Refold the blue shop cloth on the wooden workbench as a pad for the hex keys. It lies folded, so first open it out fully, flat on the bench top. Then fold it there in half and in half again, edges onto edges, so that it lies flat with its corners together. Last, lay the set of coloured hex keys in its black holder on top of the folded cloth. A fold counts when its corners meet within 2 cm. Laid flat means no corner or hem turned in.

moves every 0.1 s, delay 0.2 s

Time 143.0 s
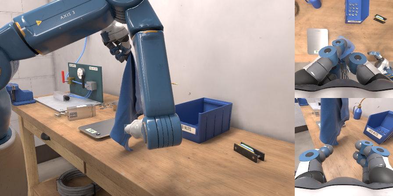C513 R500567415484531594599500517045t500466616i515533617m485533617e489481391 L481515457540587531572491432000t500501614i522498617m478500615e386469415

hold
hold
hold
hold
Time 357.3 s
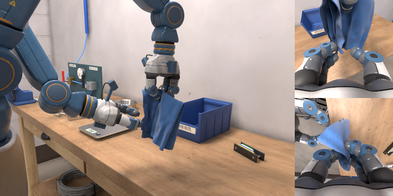C513 R510543416492600495580509559000t500493611i517509614m483509614e457447387 L491559411587537532535500406027t500525616i515476618m485476617e396480407

L509502504
L508503503
L507503503
L507503502e503504496
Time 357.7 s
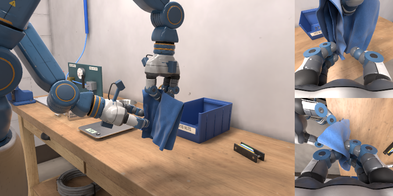C513 R510543416492600495580509559000t500493611i517509614m483509614e457447387 L496560413587537533535500406027t500525616i515476618m485476617e398483408

L506502502t500498500i500502500m500503500
L503501501t500498499i500503499m500502499
L501500501t500499500i500503500m500502500
L499500501t500499499i500502499
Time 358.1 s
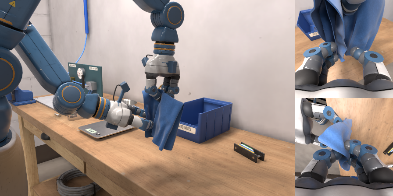C513 R510543415492600495580509559000t500493611i517509614m483509614e457447387 L498562414587537533535500406024t500524615i515477617m485477617e399485407

L499500501t500494498i500505498m500505498
L500499501t500496501i500504500m500504500
L500499501m500504500
L499500502t500498501i500503501m500503501
